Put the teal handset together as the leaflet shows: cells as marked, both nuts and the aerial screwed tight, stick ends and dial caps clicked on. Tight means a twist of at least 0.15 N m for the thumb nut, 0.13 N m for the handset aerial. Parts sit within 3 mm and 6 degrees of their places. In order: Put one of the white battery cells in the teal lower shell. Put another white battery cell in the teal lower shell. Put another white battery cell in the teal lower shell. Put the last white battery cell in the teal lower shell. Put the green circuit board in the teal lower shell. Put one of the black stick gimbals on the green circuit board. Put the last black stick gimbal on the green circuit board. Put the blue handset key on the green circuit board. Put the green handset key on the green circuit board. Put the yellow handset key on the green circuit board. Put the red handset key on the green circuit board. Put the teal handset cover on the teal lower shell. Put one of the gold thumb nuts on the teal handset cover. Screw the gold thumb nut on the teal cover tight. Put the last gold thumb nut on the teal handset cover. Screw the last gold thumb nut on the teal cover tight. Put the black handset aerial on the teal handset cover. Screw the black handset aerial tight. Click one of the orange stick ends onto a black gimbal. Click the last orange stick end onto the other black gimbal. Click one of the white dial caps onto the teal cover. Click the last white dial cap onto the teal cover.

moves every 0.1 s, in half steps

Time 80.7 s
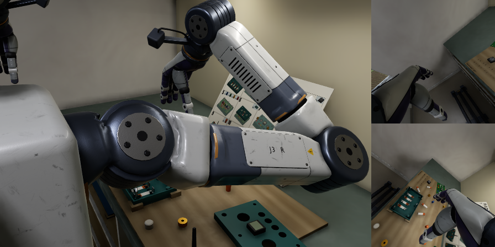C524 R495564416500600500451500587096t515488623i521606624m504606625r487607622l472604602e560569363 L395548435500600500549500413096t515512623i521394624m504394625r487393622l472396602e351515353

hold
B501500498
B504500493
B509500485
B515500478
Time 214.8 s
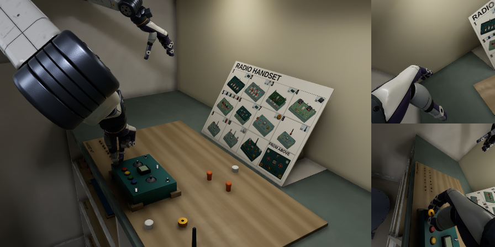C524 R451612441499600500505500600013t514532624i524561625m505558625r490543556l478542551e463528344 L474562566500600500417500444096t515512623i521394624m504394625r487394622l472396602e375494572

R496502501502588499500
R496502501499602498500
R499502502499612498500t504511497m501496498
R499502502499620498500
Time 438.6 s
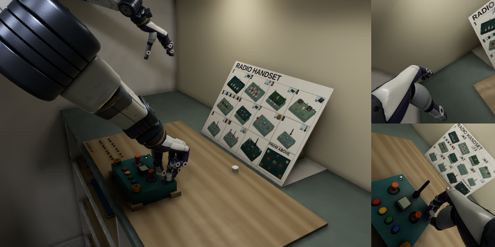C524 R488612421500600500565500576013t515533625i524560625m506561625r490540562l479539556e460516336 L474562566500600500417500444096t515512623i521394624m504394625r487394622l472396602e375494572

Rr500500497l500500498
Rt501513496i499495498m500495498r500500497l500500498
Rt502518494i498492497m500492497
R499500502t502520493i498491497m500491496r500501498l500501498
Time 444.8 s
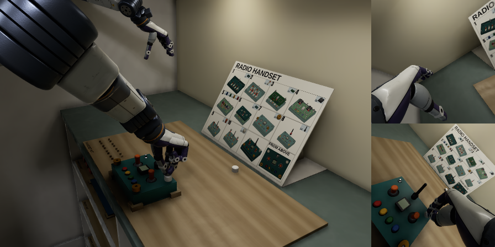C524 R488608421500600500565500576000t515542624i524551625m506550625r490540562l479540556e460512335 L474562566500600500417500444096t515512623i521394624m504394625r487394622l472396602e375494572

R501510502t500503499l500500498
R500510500r500501498l500501498
R500510500i499499500l500501499
R500510500r500501500
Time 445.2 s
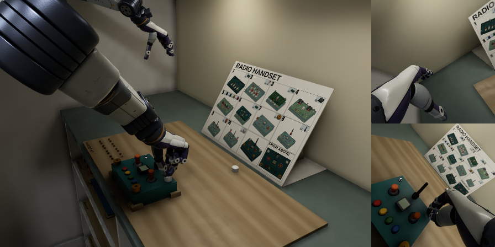C524 R488609421500600500565500576000t515541624i524551625m507549624r490541560l479541554e460514335 L474562566500600500417500444096t515512623i521394624m504394625r487394622l472396602e375494572

R499514498t500506498i499498499
R499518498t500507498i499497499m499496500
R499520498
R499522498
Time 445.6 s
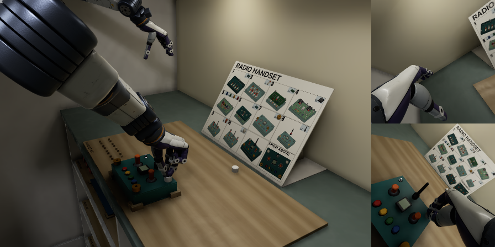C524 R488610421501600500565499576000t515540624i523550625m506548624r490541560l478541555e460515335 L474562566500600500417500444096t515512623i521394624m504394625r487394622l472396602e375494572

R502502499500500500500r500500499
R501502498501500502500m500498499
Ri500498499m500499499
Rm500497499
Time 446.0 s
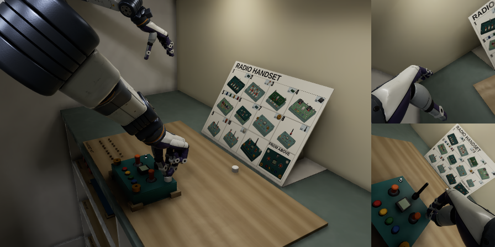C524 R488609421500600500565500576000t515541624i523550625m506548625r490541560l478541554e460514335 L475562566500600500417500444096t515512623i521394624m504394625r487394622l472396602e375494572

hold
Ri499497499
R499504498m500499498
R499498496m500497498
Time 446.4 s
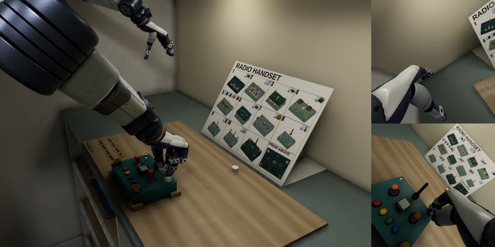C524 R488609421500600500565500576000t515542624i523550625m506549625r490541560l478541554e460514335 L474562566500600500417500444096t515512623i521394624m504394625r487394622l472396602e375494572

R499492496
R499486498t500507498m500498499
R500484500t501509497i499496499m500497498l500500499
Rr499501498l500500498
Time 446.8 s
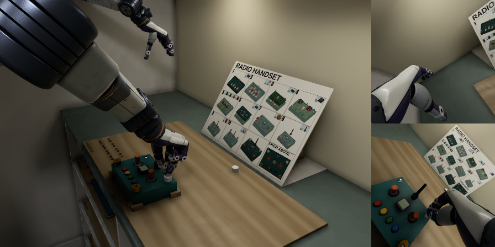C524 R488607421500600500565500576000t516542624i524551625m507549625r490541559l478541554e460512334 L474562566500600500417500444096t515512623i521394624m504394625r487394622l472396602e375494572

Rt501510496i499495498m499496498l500501498
Rt500509497
Rr500501499
Rt500507498i499497499m500497499r500501498l500501498
R502492501t500504498i499499499m500500499r500500499l500500499
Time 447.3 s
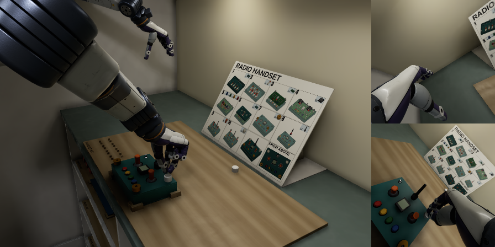C524 R488607421500600500565500576000t515543624i524550625m506549625r490543557l478542552e460512334 L475562566500600500417500444096t515512623i521394624m504394625r487394622l472396602e375494572

R505478505t500494500i501508501m501509501r500498503l500500501
R525468514t500483500i501515501m500516500r500499504l501499504
R556468530t500479500i500520500m500520500r500499508l501498504
R590476547t500484500m500515500l500499503
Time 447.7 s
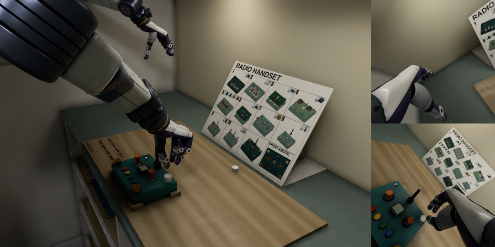C524 R490603422500600500565500576013t515533624i525561626m506561625r490541560l478541554e461511335 L474562566500600500417500444096t515512623i521394624m504394625r487394622l472396602e375494572

R615486563r500499505
R628498570r500500502l500500502
R631508573
R627524568
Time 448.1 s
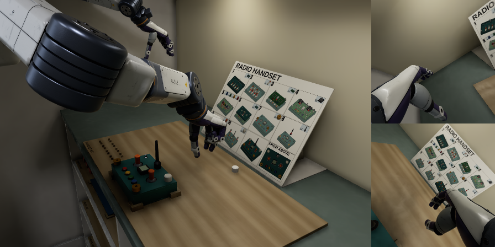C524 R512601434500600500565500576036t515521624i524572625m506572625r490540566l478540557e467525346 L475562566500600500417500444096t515512623i521394624m504394625r487394622l472396602e375494572

R620544564l501500501
R598564551498502499500
R569574537l500500501
R539570520
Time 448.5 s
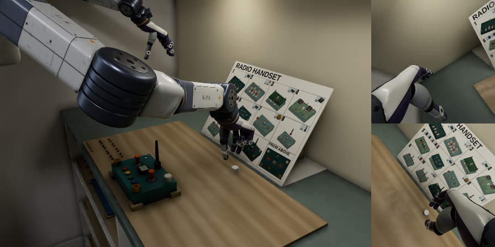C524 R534611446499600500565501576036t515521624i524572625m506572625r490541566l479540558e474537364 L475562566500600500417500444096t515512623i521394624m504394625r487394622l472396602e375494572

R517552508l500499501
R504530501e502508514
R499516498
hold
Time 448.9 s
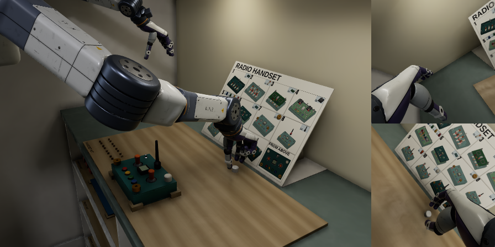C524 R536618447500600499565501576036t515521624i524572625m506572625r490541566l478539559e475540368 L474562566500600500417500444096t515512623i521394624m504394625r487394622l472396602e375494572

hold
hold
hold
hold
R502510499t500504500i500495500m500495500
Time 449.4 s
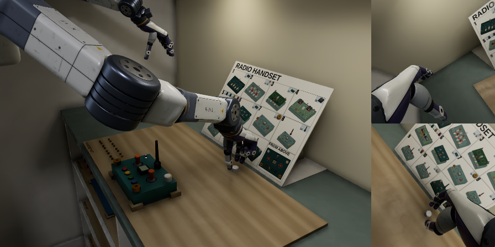C524 R536619447500600499565501576036t515521624i524572625m506572625r490541566l478539559e474540368 L474562566500600500417500444096t515512623i521394624m504394625r487394622l472396602e375494572

R502522501502498499500
R503526503t500504500i500495500m500495500
R502520501t500503500i500495500m500495500
Rt500503500i500495500m500495500
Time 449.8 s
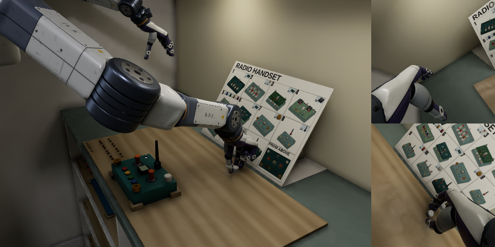C524 R537622448500600500564500576026t515525624i524566625m506566625r490541566l478539559e474542370 L475562566500600500417500444096t515512623i521394624m504394625r487394622l472396602e375494572

R500504500t500503500i500495500m500495500
R500500500t499504500i500495500m500495500
Ri500495500m500495500
Rt500504500i500495500m500495500
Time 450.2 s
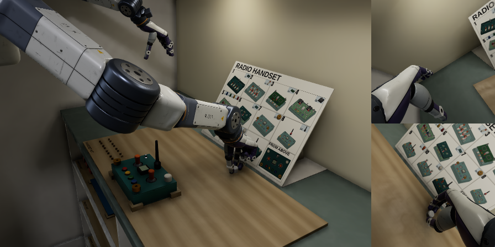C524 R537623448500600500564500576016t515529624i524560626m506560626r490541566l478539559e474542370 L474562566500600500417500444096t515512623i521394624m504394625r487394622l472396602e375494572

Rt500499500i500495500m500494500
Rt500503499i499499499m500499499
Rt501508498i499498499m500498498r500500498l501500499
Rt501514496i499497498m500497497r500500497l501500497
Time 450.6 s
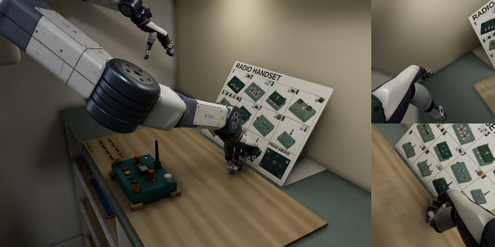C524 R537623448500600500564500576015t515528624i524558625m506558626r490541566l478539559e474542370 L474562566500600500417500444096t515512623i521394624m504394625r487394622l472396602e375494572

R500490500t501512497i499495498
R498474501i499494498m499494498r500500497l501500497
R482448503500504500500r500500497
R449422504500506500500l501501498
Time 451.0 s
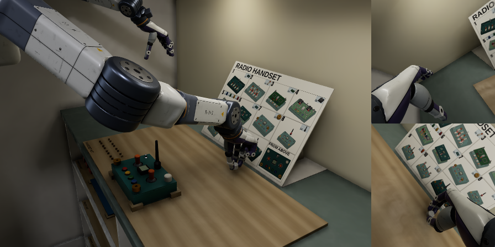C524 R536619448500600500565500576013t515531624i524558625m506558625r490540562l479539555e474541368 L475562566500600500417500444096t515512623i521394624m504394625r487394622l472396602e375494572

R410414507500510500500r500500497l500500498
R376426508500514500500
R351456511499518502500r500501497l500500498
R342480514499520502500
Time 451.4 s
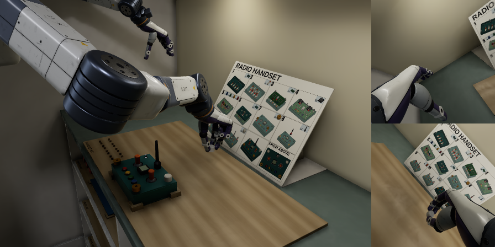C524 R519606449501600500570499571012t515531624i524558625m506558625r490540559l479539553e470537356 L474562566500600500417500444096t515512623i521394624m504394625r487394622l472396602e375494572

R340496514499518502500
R340500514500518500500r500501498l500501499
R351504511500518500500
R370510510501516502500e467548509
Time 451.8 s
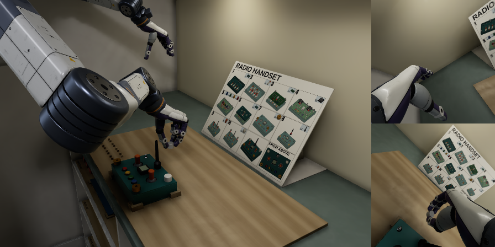C524 R489604451501600500578499562012t515531624i524558625m506558625r490542557l479540552e462543353 L475562566500600500417500444096t515512623i521394624m504394625r487394622l472396602e375494572

R408516507499510502500r499501499l500501499
R450520506
R480518504498502501500
R496516499
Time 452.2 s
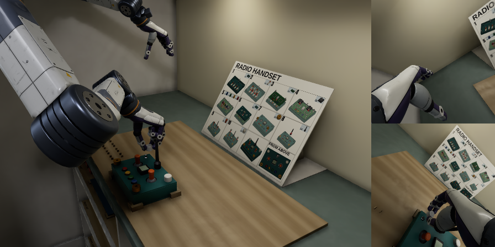C524 R473607452500600500582500557012t515531624i524558625m506558625r490542556l478542551e459549355 L474562566500600500417500444096t515512623i521394624m504394625r487394622l472396602e375494572

hold
R500506500
hold
hold
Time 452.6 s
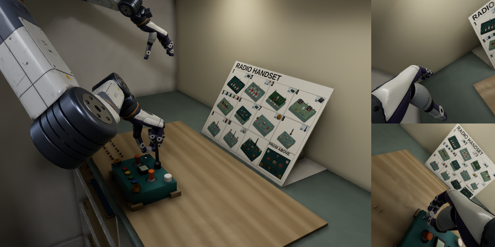C524 R473608452500600500582500557012t515531624i524558625m506558625r489542556l478542551e458550355 L474562566500600500417500444096t515512623i521394624m504394625r487394622l472396602e375494572

hold
hold
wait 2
R498502499
R494504500502500499500
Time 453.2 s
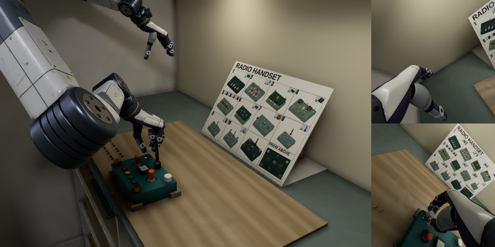C524 R473609452500600500582500557012t515531624i524558625m506558625r489542556l478542551e458550355 L474562566500600500417500444096t515512623i521394624m504394625r487394622l472396602e375494572

R489508499
R487508499
R487508499502500499500t500510497r500501500
R492506500
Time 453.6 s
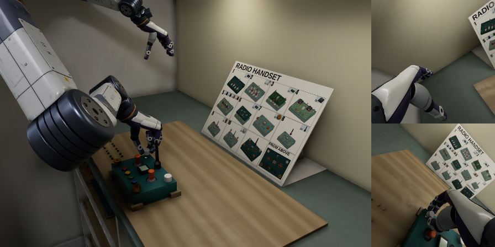C524 R471610452500600500582500557012t515531624i524558625m506558625r489542556l478542551e457551355 L474562566500600500417500444096t515512623i521394624m504394625r487394622l472396602e375494572

R498506501
R501508502
R500512500
R500512500
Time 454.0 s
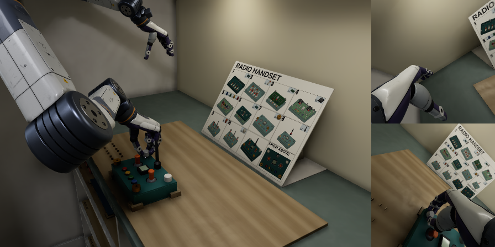C524 R471611452501600501582499557012t514531624i524558625m506558625r490543556l478542551e456551355 L474562566500600500417500444096t515512623i521394624m504394625r487394622l472396602e375494572

R500512500
hold
hold
R500500500
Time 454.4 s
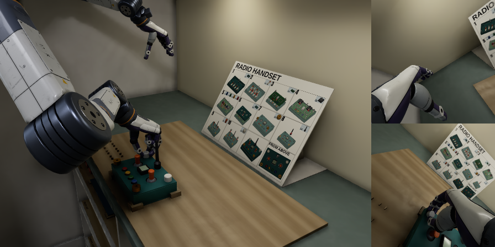C524 R471613452501600501582499557012t514530624i524557625m506558625r490543556l478542551e456552355 L474562566500600500417500444096t515512623i521394624m504394625r487394622l472396602e375494572

hold
hold
hold
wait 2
Rt501515496i499493498m500493496l500500501
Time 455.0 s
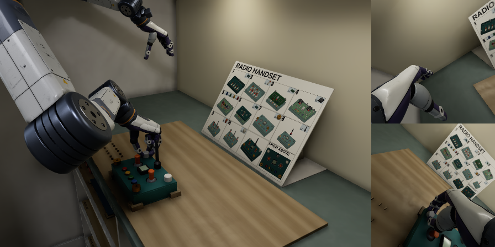C524 R471612452501600501582499557012t514530624i524557625m506558625r490543556l478542551e456552355 L474562566500600500417500444096t515512623i521394624m504394625r487394622l472396602e375494572

R500504500t502520494i498491497m500490495
R500506500
R500510500t502520493i498491496l501500500
R500514500
